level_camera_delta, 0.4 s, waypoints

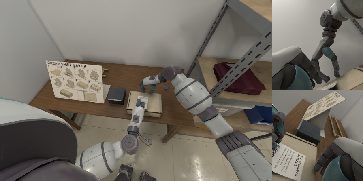R 86 657 481, -4 100 1, -93 -4 36, 29, tips 22 36 152, 30 85 154, 6 85 154. L 35 647 339, 15 64 75, -6 77 -64, 22, tips 23 -35 154, 30 -77 155, 6 -77 154. Base. Camera 755, 0 80 60, 100 0 0

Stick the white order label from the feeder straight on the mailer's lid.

R502510502501499501511t492489501i500500500m500499500 L494501496500500501510t493510500i500500500m500501500 B500500500
